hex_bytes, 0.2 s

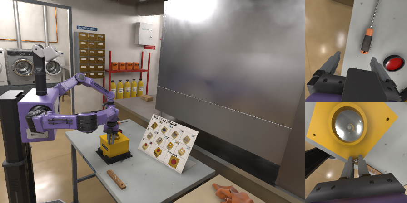R -231 660 1222, 0 100 0, 99 0 -10, 17. L -363 717 1845, 0 100 0, 68 0 -73, 94. Base. Camera 809, 2 28 96, 100 -8 0

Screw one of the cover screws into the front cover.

8008007FD801803556D20800800800800800800000800800800
